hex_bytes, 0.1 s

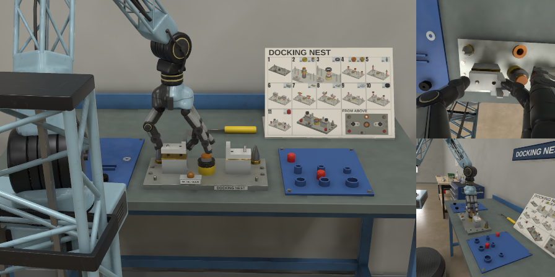R -103 654 1472, -1 100 -1, 100 1 -5, 63, tips 0 -44 175, 30 102 174, 0 42 178, -30 97 176. Base. Camera 750, 0 40 92, 100 1 0

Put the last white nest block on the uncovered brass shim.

8027FE815800800800ADF800800800800800800800800800800800800800800800
